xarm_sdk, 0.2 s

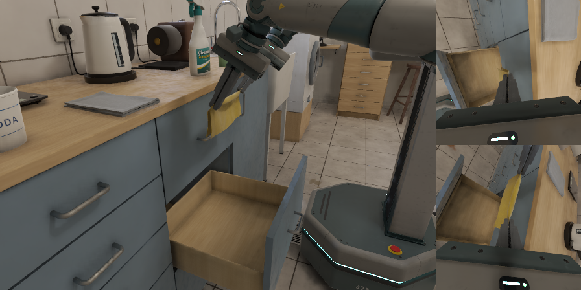R 483 396 889, 43 51 -74, 82 13 56, 2. L 481 586 888, 50 0 -87, 87 0 50, 3. Camera 162 1216 1085, 41 -82 -41, -90 -44 -2
right.set_servo_cartesian([482.7, 396.1, 889.1, 143.1, -21.5, 114.2])
right.set_gripper_position(16)
left.set_servo_cartesian([481.2, 586.1, 888.4, 150.0, 0.0, 89.9])
left.set_gripper_position(18)

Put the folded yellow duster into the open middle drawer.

right.set_servo_cartesian([482.6, 396.8, 870.9, 143.2, -21.5, 114.1])
right.set_gripper_position(3)
left.set_servo_cartesian([481.2, 586.8, 871.0, 150.0, 0.0, 89.9])
left.set_gripper_position(0)
